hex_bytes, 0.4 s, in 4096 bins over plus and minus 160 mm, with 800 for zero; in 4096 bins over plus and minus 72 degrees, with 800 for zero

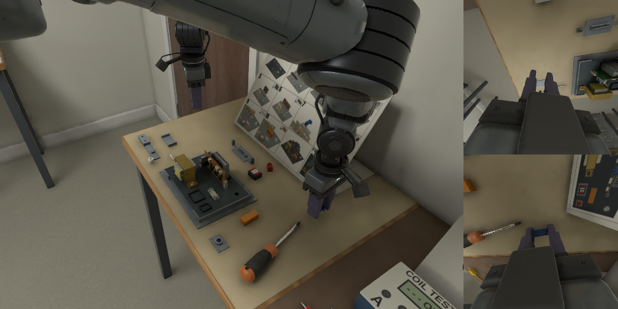R 204 589 530, 0 100 0, 76 0 65, 32. L -105 512 877, 0 100 0, 22 -1 -98, 20. Base. Camera 630, 0 63 78, 100 0 0

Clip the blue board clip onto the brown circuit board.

A326FD6638047FD83ABBA800800800800800800C85800800800
